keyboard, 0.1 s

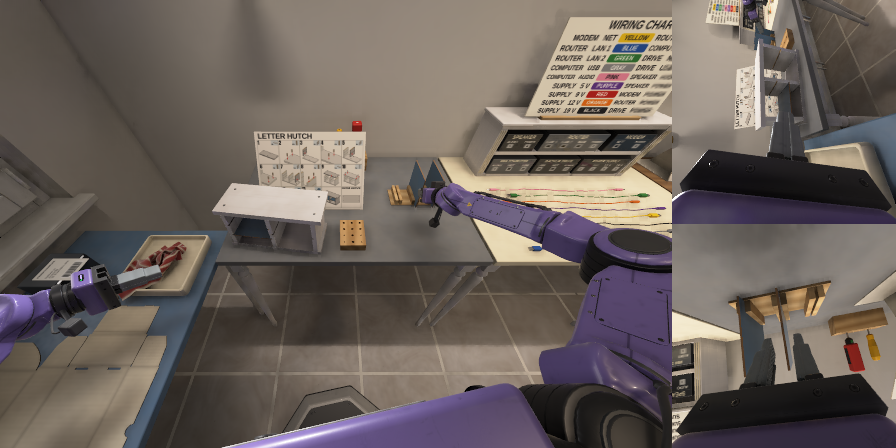R 334 544 644, -1 57 82, -100 -1 0, 28. L -437 480 273, 72 31 62, -24 95 -20, 0. Base. Head -10 48. Camera 659, 0 74 67, 100 0 0

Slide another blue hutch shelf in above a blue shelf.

R> w1
